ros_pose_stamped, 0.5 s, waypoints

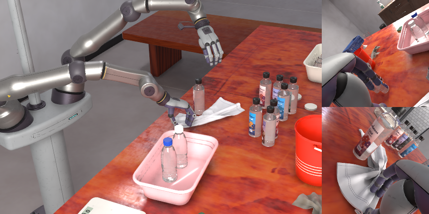R 583 326 20, 13 3 -99, 49 87 9, 32, tips 16 30 136, 25 78 138, 6 78 138, -14 79 134. L 619 493 264, 22 0 -98, -84 51 -18, 37, tips 17 -25 137, 25 -78 138, 5 -78 138, -14 -78 134. Camera 1712 -996 1096, -60 63 -49, 75 66 -6
right_pose: {position: {x: 0.5831, y: 0.3263, z: 0.0199}, orientation: {x: 0.256, y: 0.964, z: 0.031, w: 0.058}}
right_gripper: {position: 0.0318}
right_thumb: {thumb_x: 0.0160, thumb_y: 0.0297, thumb_z: 0.1362}
right_index: {index_x: 0.0249, index_y: 0.0781, index_z: 0.1380}
right_middle: {middle_x: 0.0055, middle_y: 0.0778, middle_z: 0.1381}
right_ring: {ring_x: -0.0143, ring_y: 0.0786, ring_z: 0.1339}
left_pose: {position: {x: 0.6189, y: 0.4932, z: 0.2641}, orientation: {x: -0.490, y: 0.865, z: -0.053, w: 0.095}}
left_gripper: {position: 0.0370}
left_thumb: {thumb_x: 0.0166, thumb_y: -0.0247, thumb_z: 0.1370}
left_index: {index_x: 0.0249, index_y: -0.0781, index_z: 0.1382}
left_middle: {middle_x: 0.0055, middle_y: -0.0783, middle_z: 0.1377}
left_ring: {ring_x: -0.0142, ring_y: -0.0783, ring_z: 0.1339}

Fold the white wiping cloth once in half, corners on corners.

right_pose: {position: {x: 0.5764, y: 0.3081, z: 0.0110}, orientation: {x: 0.264, y: 0.964, z: -0.011, w: 0.036}}
right_gripper: {position: 0.0450}
right_thumb: {thumb_x: 0.0172, thumb_y: 0.0165, thumb_z: 0.1379}
right_index: {index_x: 0.0250, index_y: 0.0780, index_z: 0.1380}
right_middle: {middle_x: 0.0055, middle_y: 0.0787, middle_z: 0.1382}
right_ring: {ring_x: -0.0144, ring_y: 0.0794, ring_z: 0.1339}
left_pose: {position: {x: 0.6190, y: 0.4933, z: 0.2640}, orientation: {x: -0.491, y: 0.865, z: -0.052, w: 0.095}}
left_gripper: {position: 0.0369}
left_thumb: {thumb_x: 0.0165, thumb_y: -0.0249, thumb_z: 0.1370}
left_index: {index_x: 0.0250, index_y: -0.0780, index_z: 0.1383}
left_middle: {middle_x: 0.0055, middle_y: -0.0789, middle_z: 0.1378}
left_ring: {ring_x: -0.0144, ring_y: -0.0787, ring_z: 0.1339}
